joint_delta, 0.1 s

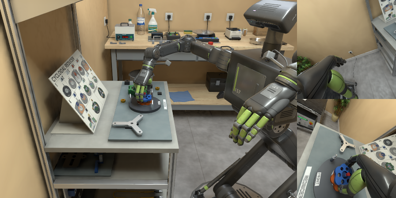R joints 105 83 -105 111 101 -54 -16, 432 -335 72, -1 -2 -100, 75 66 -2, 63, tips 15 8 124, 23 87 126, 6 87 125, -10 43 56, -22 42 51. L joints 118 79 -73 129 -86 98 -130, 350 305 261, -1 0 -100, -100 -1 1, 96, tips 15 12 123, 21 -106 124, 4 -106 125, -13 -107 122, -28 -104 102. Torso joints 353. Base. Camera 781 691 618, -30 -83 -46, -94 34 1

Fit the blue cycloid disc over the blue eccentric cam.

R498499500502498503504485t502536492i499482499m499482496r500500500l501500501 B500500500
